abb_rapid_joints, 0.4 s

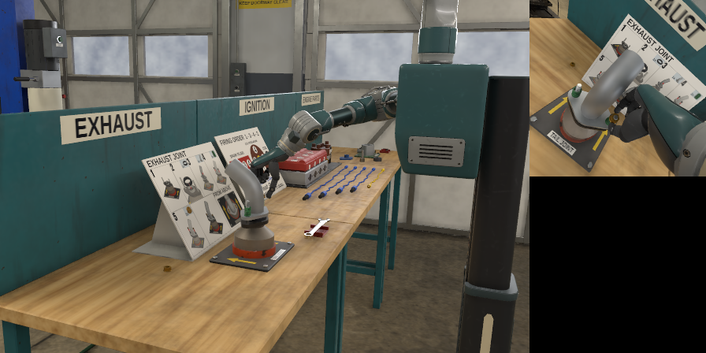R joints 77 65 -94 124 -136 53 -117, 497 -150 166, 3 9 -100, 98 21 5, 12, tips 15 28 125, 16 65 125, 6 44 68, -10 42 61, -22 41 55. Torso joints 799. Base. Camera -4 1110 491, 36 -91 -20, -93 -37 2
MoveAbsJ [77.1,65.1,-93.6,124.1,-135.7,53.4,-117.0], vmax, fine, tool0;
g_MoveTo 11.9;
Set_thumb [14.7,27.7,124.5];
Set_index [16.3,65.4,124.8];
Set_middle [6.3,43.8,68.4];
Set_ring [-9.7,42.4,60.5];
Set_little [-21.9,40.8,54.9];
Set_torso [799.5];
Set_base [0.0,0.0,0.0];

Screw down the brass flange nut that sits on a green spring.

MoveAbsJ [77.0,65.3,-93.5,124.2,-136.0,53.1,-116.9], vmax, fine, tool0;
g_MoveTo 5.2;
Set_thumb [14.6,32.6,124.5];
Set_index [15.7,61.1,125.6];
Set_middle [6.3,43.3,74.5];
Set_ring [-9.7,40.4,65.9];
Set_little [-21.0,38.9,59.3];
Set_base [0.1,0.0,0.0];
